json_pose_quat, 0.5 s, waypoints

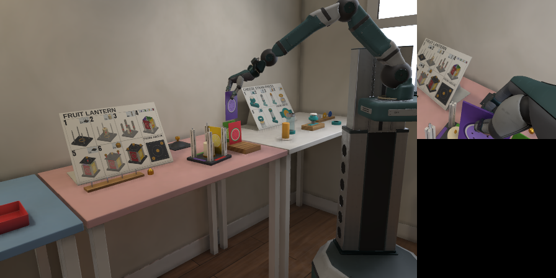R 36 -690 284, 36 -36 -86, -58 -81 9, 0, tips 15 39 125, 21 53 126, 4 52 126. Base. Camera 1448 -667 437, -97 -9 -24, -8 100 -4
{"arm": {"position": [0.036, -0.690, 0.284], "rotation": [0.121, 0.922, -0.286, 0.233], "gripper": 0.000, "thumb": [0.015, 0.039, 0.125], "index": [0.021, 0.053, 0.126], "middle": [0.004, 0.052, 0.126]}, "base": [0.000, 0.000, 0.000]}

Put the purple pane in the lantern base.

{"arm": {"rotation": [0.122, 0.922, -0.286, 0.232], "thumb": [0.015, 0.047, 0.122], "index": [0.020, 0.047, 0.124], "middle": [0.004, 0.049, 0.124]}, "base": [0.095, -0.005, -0.118]}
